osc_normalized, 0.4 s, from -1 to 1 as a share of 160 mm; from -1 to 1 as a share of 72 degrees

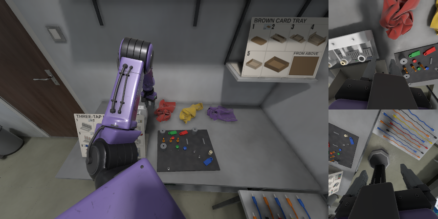R 392 -161 493, 0 0 -100, 0 -100 0, 94. L 382 612 201, 0 1 -100, 47 -88 -1, 38. Base. Head 53 45. Camera 99 66 782, 42 56 -71, 80 -60 0

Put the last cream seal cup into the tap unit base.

[0.000, 0.000, 0.000, 0.000, 0.000, 0.000, -1.00, 0.422, -0.508, -0.065, 0.002, 0.002, -0.335, 0.18, 0.000, 0.000, 0.000, 0.000, 0.000]
